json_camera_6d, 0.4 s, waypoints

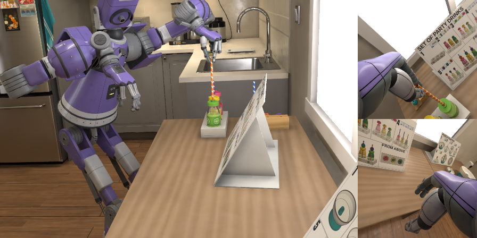R -169 -47 1334, 6 96 29, 65 18 -74, 67, tips 15 6 125, 24 88 126, 7 88 125, -10 40 66. L 132 -237 1602, 10 96 27, -89 -3 45, 0, tips 16 -34 125, 17 -53 126, 7 -44 67, -10 -41 60. Base. Camera 548, -6 -96 -28
{"right": {"position": [-0.169, -0.047, 1.334], "rotation": [0.756, -0.233, 0.612, 0.652, 0.182, -0.736], "gripper": 0.067, "thumb": [0.015, 0.006, 0.125], "index": [0.024, 0.088, 0.126], "middle": [0.007, 0.088, 0.125], "ring": [-0.010, 0.040, 0.066]}, "left": {"position": [0.132, -0.237, 1.602], "rotation": [-0.439, 0.290, -0.850, -0.893, -0.034, 0.449], "gripper": 0.000, "thumb": [0.016, -0.034, 0.125], "index": [0.017, -0.053, 0.126], "middle": [0.007, -0.044, 0.067], "ring": [-0.010, -0.041, 0.060]}, "base": [0.000, 0.000, 0.000]}

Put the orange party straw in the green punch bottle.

{"right": {"position": [-0.169, -0.047, 1.334], "rotation": [0.756, -0.233, 0.612, 0.652, 0.182, -0.736], "gripper": 0.067, "thumb": [0.015, 0.006, 0.125], "index": [0.024, 0.088, 0.126], "middle": [0.007, 0.088, 0.125], "ring": [-0.010, 0.040, 0.066]}, "left": {"position": [0.133, -0.227, 1.606], "rotation": [-0.438, 0.290, -0.851, -0.893, -0.034, 0.448], "gripper": 0.000, "thumb": [0.016, -0.041, 0.123], "index": [0.018, -0.048, 0.125], "middle": [0.007, -0.044, 0.067], "ring": [-0.010, -0.041, 0.060]}, "base": [0.000, 0.000, 0.000]}
